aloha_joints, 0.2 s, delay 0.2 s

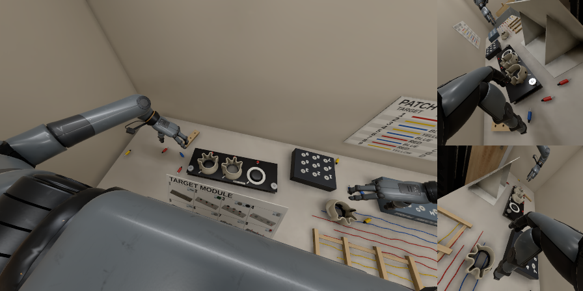R joints 42 100 -90 82 -23 62 51, 391 -470 200, 0 0 -100, 8 100 0, 96, tips 17 -11 122, 29 102 125, 6 105 125, -13 40 67. L joints 0 76 -17 110 106 -64 -72, 423 340 178, 0 1 -100, -11 99 1, 96, tips 17 11 122, 29 -104 124, 6 -104 125, -13 -40 67. Torso joints 815. Base. Head 17 57. Camera 117 21 756, 52 16 -84, 29 -96 0
[-0.005, 1.331, -0.291, 1.917, 1.851, -1.116, -1.251, 1.00, 0.017, 0.011, 0.122, 0.029, -0.104, 0.124, 0.006, -0.104, 0.125, -0.013, -0.040, 0.067, 0.733, 1.737, -1.571, 1.434, -0.409, 1.087, 0.886, 1.00, 0.017, -0.011, 0.122, 0.029, 0.102, 0.125, 0.006, 0.105, 0.125, -0.013, 0.040, 0.067, 0.815, 0.000, 0.000, 0.000, 0.299, 1.000]

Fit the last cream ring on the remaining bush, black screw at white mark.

[-0.005, 1.331, -0.291, 1.917, 1.851, -1.117, -1.251, 1.00, 0.017, 0.011, 0.123, 0.029, -0.105, 0.124, 0.006, -0.105, 0.125, -0.013, -0.040, 0.067, 0.645, 1.604, -1.590, 1.318, -0.347, 1.023, 0.790, 1.00, 0.017, -0.011, 0.123, 0.029, 0.105, 0.124, 0.006, 0.105, 0.125, -0.013, 0.040, 0.066, 0.815, 0.000, 0.000, 0.000, 0.299, 1.000]
